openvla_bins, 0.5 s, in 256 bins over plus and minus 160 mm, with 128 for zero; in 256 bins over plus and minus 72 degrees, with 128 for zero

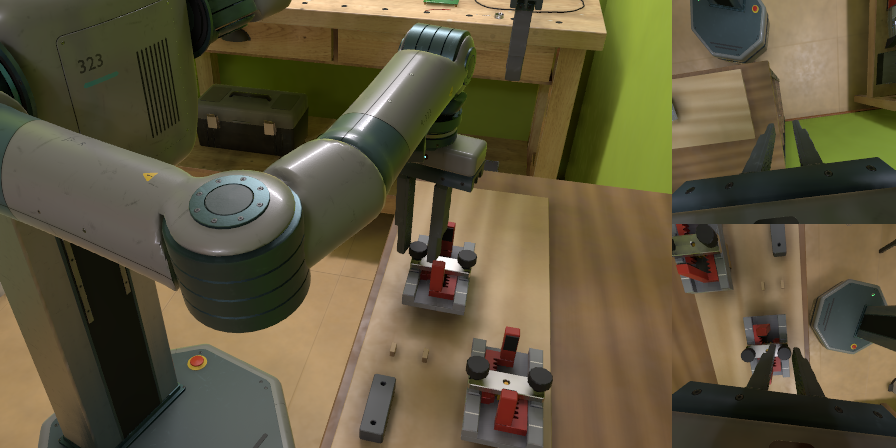R 110 30 846, 0 81 59, -88 -28 38, 31. L 300 -263 1073, 0 81 59, 25 -57 78, 33. Base. Camera 608, -1 -81 -59

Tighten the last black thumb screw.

128 128 128 127 48 70 62 128 128 128 128 128 128 65 128 128 128
